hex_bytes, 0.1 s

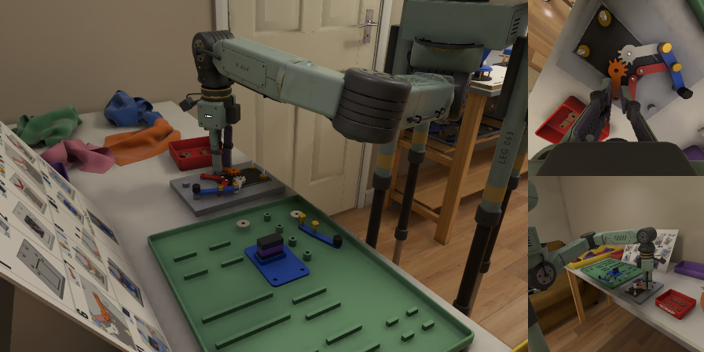R -96 386 828, 0 100 0, -33 0 -94, 13. Camera 436, 0 45 89, 100 -1 0

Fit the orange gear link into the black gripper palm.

8017FF806800800800EE5
